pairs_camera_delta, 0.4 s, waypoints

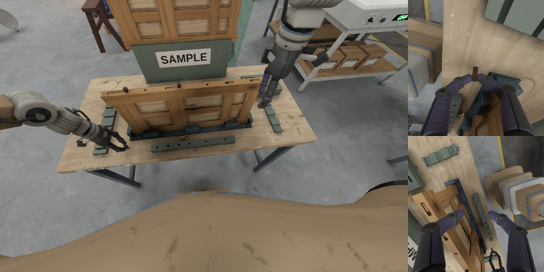R 171 -117 402, -1 47 88, -24 85 -46, 45, tips 0 -31 146, 0 30 146. L -366 39 621, 23 36 90, -45 -78 43, 7, tips 0 10 147, 0 -14 147. Base. Camera 609, 0 -48 -88

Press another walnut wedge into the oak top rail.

R: position x=+0 y=+0 z=+0 grip=+1 thumb thumb_x=+0 thumb_y=-1 thumb_z=+0 index index_x=+0 index_y=+1 index_z=+0 | L: position x=+4 y=-4 z=-7 rotation rx=+0.6 ry=+0.4 rz=+0.3 grip=-7 thumb thumb_x=+0 thumb_y=-26 thumb_z=-17 index index_x=+0 index_y=+39 index_z=-25 | base forward=+0 left=+0 turn_left=+0.0
